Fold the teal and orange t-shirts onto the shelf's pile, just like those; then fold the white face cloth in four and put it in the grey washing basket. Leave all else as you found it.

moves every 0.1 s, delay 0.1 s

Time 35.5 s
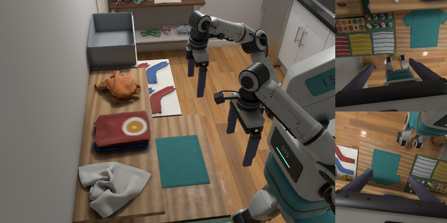C541 R529679499500600500519500402128e587647530 L557678417500600500480500598128e605646372

hold
B500500498
B500500494
B500500488
B500500481
B500500474
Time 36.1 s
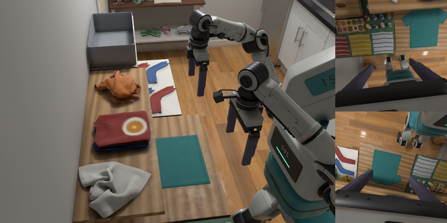C541 R530679502500600500516500401128e590647532 L556678419500600500482500598128e603646373

R500500501 L500500501 B500500468
B500500463
B500500458
B500500452
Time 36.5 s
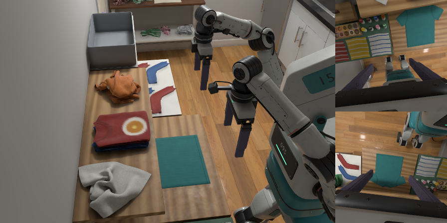C541 R536679514500600500506500400128e600647537 L553678428500600500493500600128e595646379

R501500500 B500500447
B500500443
B500500438
R500500501 B500500434
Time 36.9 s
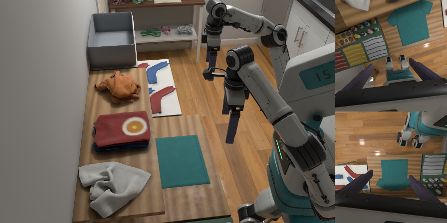C541 R550679531500600500489500401128e617647544 L552678444500600500510500600128e583646389

L500500501 B500500430
B500500427
B500500425
B500500422
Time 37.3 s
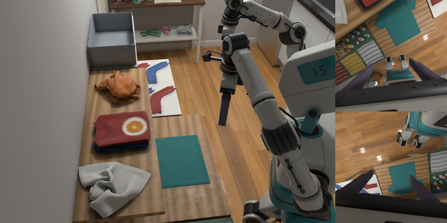C541 R571679550500600500467500406128e640647547 L553678465500600500531500595128e572646404

B500500420
B500500419
B500500418
B500500418
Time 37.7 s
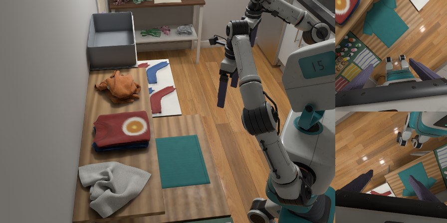C541 R599679565500600500445500417128e665647545 L561678487500600500554500584128e564646423

B500500418
B500500418
B500500419
B500500421
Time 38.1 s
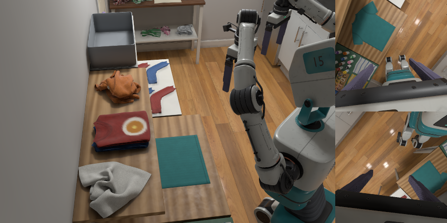C541 R630679573500600500425500434128e690647536 L574678507500600500574500568128e560646445

B500500423
B500500425
B500500428
B500500431
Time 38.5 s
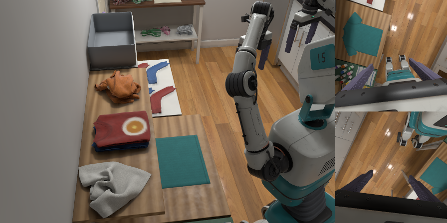C541 R661679572500600500412500453128e709647523 L590678521500600500588500548128e562646464

B500500435
B500500439
B500500444
B500500449
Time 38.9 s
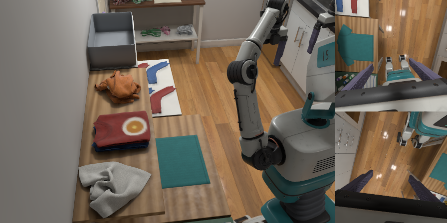C541 R685679566500600500404500472128e723647509 L606678531500600500595500530128e567646479

B500500453
R499500500 L499500500 B500500458
B500500465
B500500471
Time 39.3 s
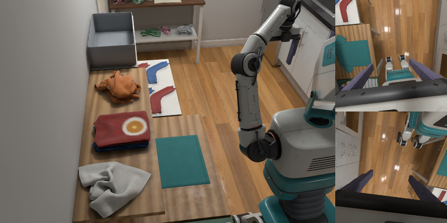C541 R701679559500600500401500486128e730647498 L618678535500600500599500516128e572646489

B500500476
B500500482
R499500500 L499500499 B500500489
hold
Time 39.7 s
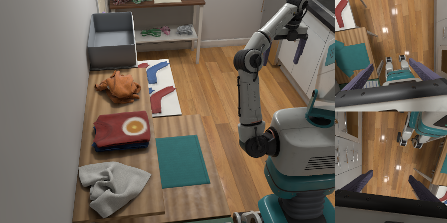C541 R709679555500600500400500492128e733647493 L624678537500600500600500510128e574646493

B504500499
B514500500
B525500500
L500501504 B536500500
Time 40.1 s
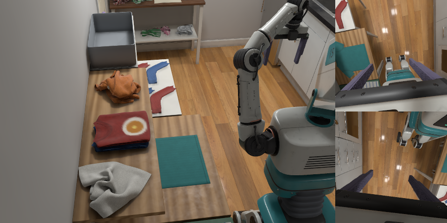C541 R709679558500600500400500492128e732647499 L624678540500600500600500509128e574646499

B545500499
B553500499
B558500499
B562500500
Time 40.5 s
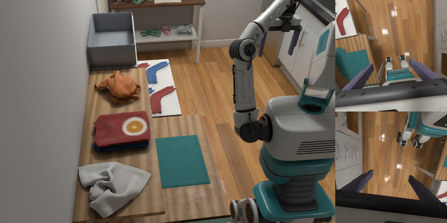C541 R707679580500600500400500493128e731647521 L622678561500600500600500509128e572646522

B564500500
B564500499
B562500499
B558500500
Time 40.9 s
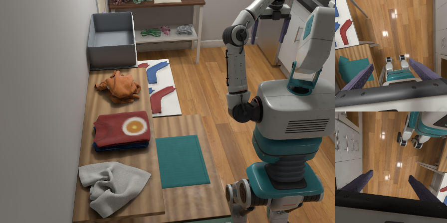C541 R705679609500600500400500493128e728647550 L620678590500600500600500509128e570646550

B551500500
B544500499
B535500499
B525500500
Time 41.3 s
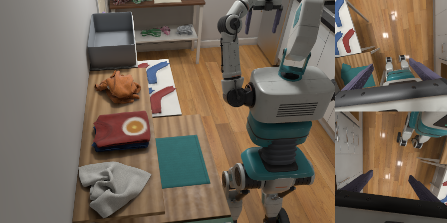C541 R703680631500600499400500493128e727647570 L618678613500600500600500509128e568646571

B514500500
B504500501
B500500505
B499500511
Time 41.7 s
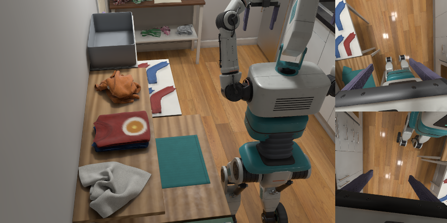C541 R703679636500600499400500493128e726647574 L618678618500600500600500509128e568646574

B500500518
B501500525
R499500501 B501500531
L499500500 B500500536
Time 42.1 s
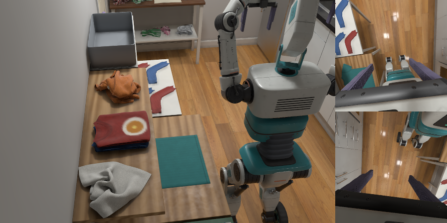C541 R696679640500600500401500486128e722647581 L612678616500600500599500515128e564646569

B500500542
B500500548
B500500553
B500500558
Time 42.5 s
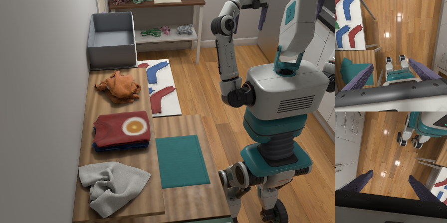C541 R677679648500600500404500471128e714647592 L598678611500600500595500531128e559646557

B500500562
R499500500 B500500566
B500500570
L499500499 B500500574
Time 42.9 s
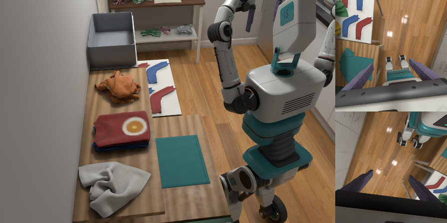C541 R655679653500600500411500454128e698647607 L584678602500600500588500547128e554646541

B500500576
B500500578
B500500580
B500500581
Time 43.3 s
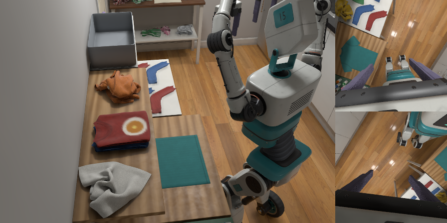C541 R624679653500600500424500434128e677647619 L567678587500600500574500567128e553646520

B500500582
B500500582
B500500582
B500500581
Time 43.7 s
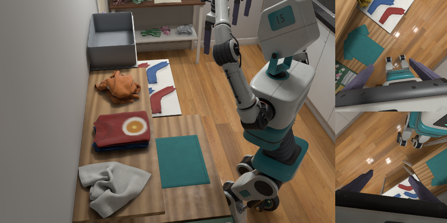C541 R593679646501600500444500417128e653647626 L554678567500600500555500584128e558646499

B500500580
B500500578
B500500575
B500500572
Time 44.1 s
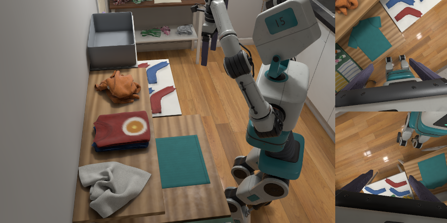C541 R565679631501600500466500406128e628647627 L547678546500600500533500594128e567646480

B500500569
B500500566
B500500561
L500500501 B500500557
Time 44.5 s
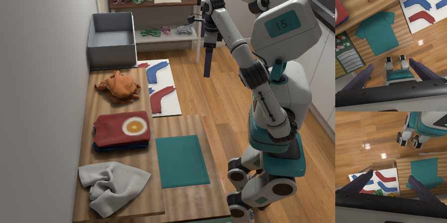C541 R544679613501600500486500401128e608647623 L545678526500600500512500599128e578646467

B500500552
B500500546
B500500540
R501500501 B500500535
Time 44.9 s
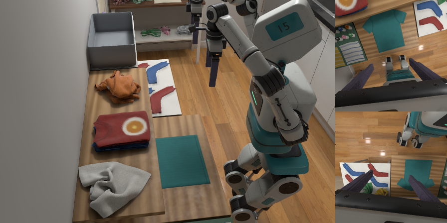C541 R531679596501600500503500400128e594647618 L546678511500600500495500600128e588646459

B500500529
B500500523
B500500516
R500500501 L500500501 B500500509
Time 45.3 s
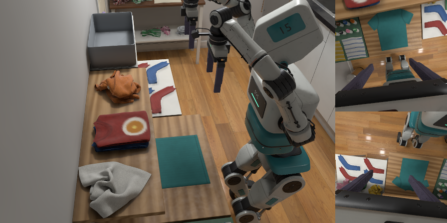C541 R527679589500600500510500401128e588647614 L548678504500600500488500599128e593646456

hold
hold
hold
hold
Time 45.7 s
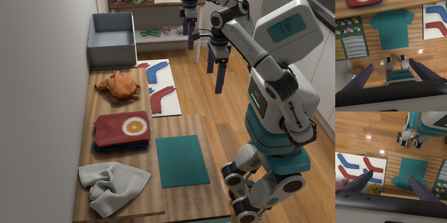C541 R526679588500600500511500401128e587647614 L548678504500600500487500599128e593646456

R500501499 L500501499
R500506498 L499505496500500501500
R500511496500500500494e499505509 L497511491500499502494
R500519492500500501500e497509515 L494519485499498503500
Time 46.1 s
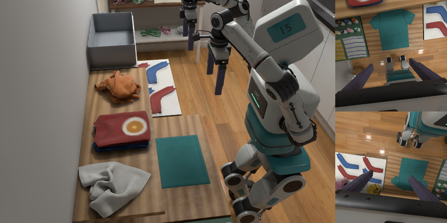C541 R526682587500600500511500401128e587648616 L547681502499600500487500599128e594646452

R500527488500500501488e495513519 L492526480499497504488
R500531485499500501500e491516520 L490530477499497504500
R500532483499500502493e489517518 L489532476499497505495
R501533482e487518515 L488533477499497505500
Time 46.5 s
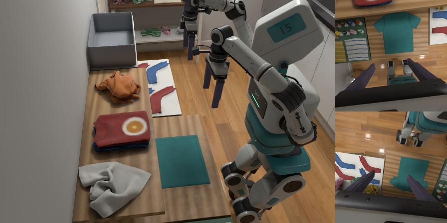C541 R526695581498600500511500401111e584654624 L543694492492600498482501598112e596649440

R501533481500500501495e489514510 L488532478499497505494
R501532480499499502500e493508505 L488533479499497505500
R503532479499499502495e496505502 L489533480499497505495
R503532479e492507501 L490533481499497506500
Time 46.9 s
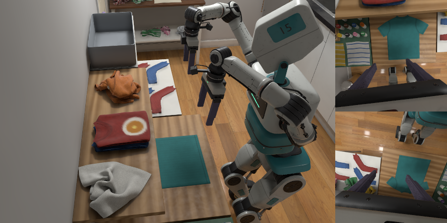C541 R527710572495600500512500401101e580659627 L538709483484599496478501597101e597653430

R502532479499500501494e486511500 L489532482499496506495
R502531478499500501500 L488531483499496505500
R502531478499500501495 L488531484499497505495
R503530477499500502500 L488531485499497505500
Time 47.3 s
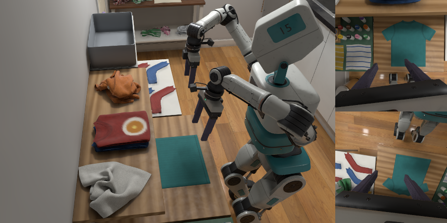C541 R528724562494600499512500401090e574662625 L532724475476597493472500596091e598658423

R503529477500500502493 L487531487498497505493e498506494
R504529477500499502500 L486530487498496506500e497504497
R505529478499499502494 L487530487497496506494
R506529477499500502500 L487530487497496506500e490513494
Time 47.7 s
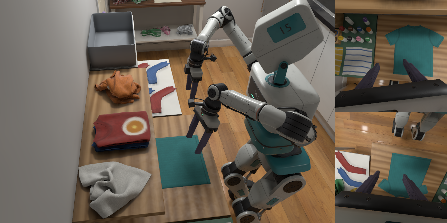C541 R530738552490600499512501401077e569662620 L526738469469594489467500594078e596661421

R506529476499500502493 L486530488497495506493e488515494
R507528474499500502500 L487530488497495507500e488514495
R508527473499500503494 L487529489497495507493e486517495
R509527473499500503500 L487529489497495506500e485519495
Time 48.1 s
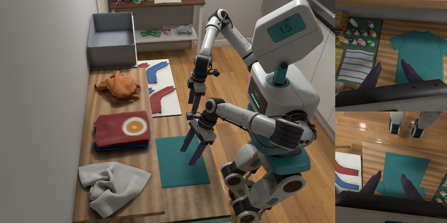C541 R533752539486599499512501401064e564662611 L519753463460590481459501591064e590668418

R509527474499500502493 L487528489497495506494e484522495
R509527474499500502500 L486527490497495507500
R510527473499500502494e492500467 L484527491497495507493e484518501
R510526472499500502500 L483528492497496507500e483522502
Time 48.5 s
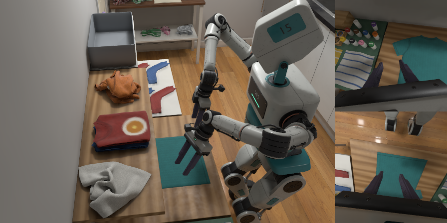C541 R537763529484599498512500401051e559662597 L513764460454585474452501588051e582677418

R509524472499500502500 L484526492497496506500e484526499
R506514483e487515486 L491515495e490518499
R502504495e481526509 L497504499500499502500
Re481530516
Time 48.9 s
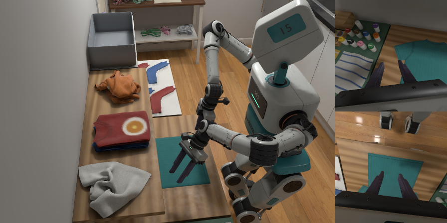C541 R540769521482598498512500401051e554669590 L509771458450581470449500586051e578684418

Re482532515 L500500501500500500500
R500500499500499501500e484533512
Re485534510
R500500500500500500500e487535508
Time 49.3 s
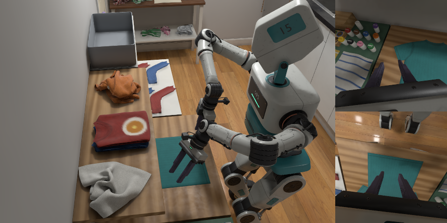C541 R540769521481598497513500401051e546683595 L509771458450582470449500586051e578684418

Re489535505
Re490538504
R500503497500500501494e492534499 L498502499500500501494
R503513486e494523484 L490512497499498503500
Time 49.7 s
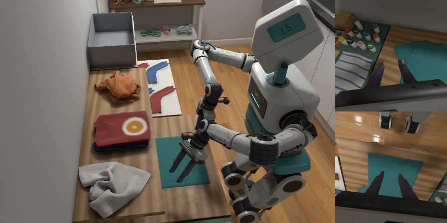C541 R540770520481598497512500401051e542699597 L508771458450581470449500586051e577684418

R507522474500500502500e495515470 L482521495498496504500
R508525469500500502504 L476524495498495503504
R507523467499500502500 L472522496498496503500
R506521466499500502500 L467521496498496503500
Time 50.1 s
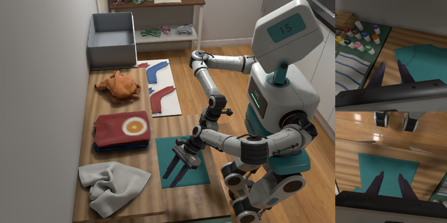C541 R543781506478598498512500401051e540705582 L496782455448577463442500582045e570691425

R506521465499500502500 L464521496499496502500e483525516
R506522466 L464521496499496502500e485530514
R506523468499500502500 L467521495499496502500
R506524470 L471522496499496502500
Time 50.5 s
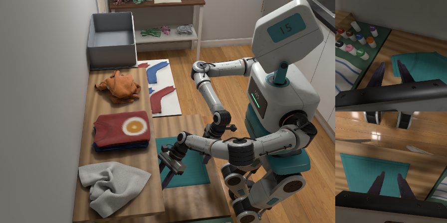C541 R545790492476597498512501401045e542711566 L483791453449576459437500578045e563703433

R505525473499499502500e508524476 L476523497499497502500
R503526479 L483524498499499502500
R503526484 L489523499
R502521489 L494518500500500501500
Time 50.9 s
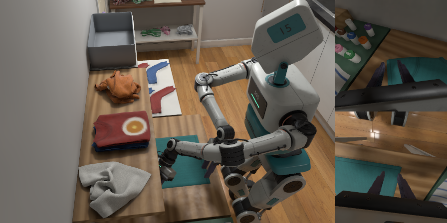C541 R547802482475597497512500401045e546720556 L474802452449574456435500576045e559712440

R500514493499500500500 L498512501
R500507497
L500501500
hold
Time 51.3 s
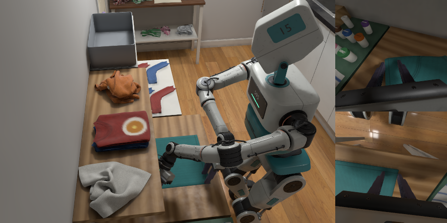C541 R547805481475597497512500401045e547722555 L474804453449574456435500576045e559715441

hold
R499501502 L499502501
R498502503 L498503502
R498503503 L499503503
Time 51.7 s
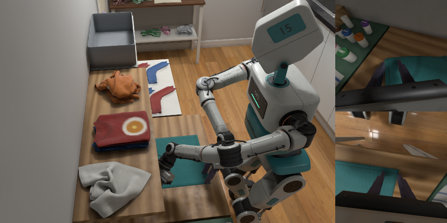C541 R546806481475597497512500401045e547722555 L473805453449574456435499576045e558715442

R499503503 L499503504
R499501502
hold
hold
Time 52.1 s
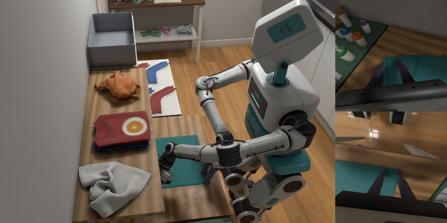C541 R546806482475597497512500401045e546723556 L473806454449574457435499576045e558716443

hold
R500501500
R500502500 L500502500
R500503500 L500503500
R500503500 L500504500
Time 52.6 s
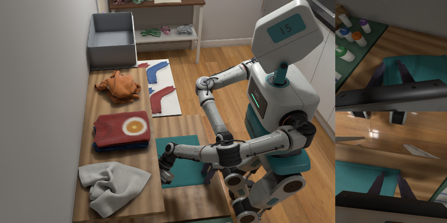C541 R546807482475597497512500401045e547723556 L473807454449574456435499576045e558716443

R501503500 L500504500
R500503500 L500504500
R500504500
L500505500501500499500
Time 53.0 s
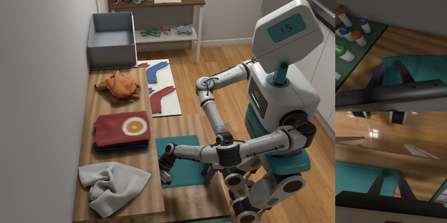C541 R546807482474597497512500401045e547723556 L473807454449574456435499576045e558717443

hold
hold
hold
R500504500500500500494 L501505500500500499494
hold
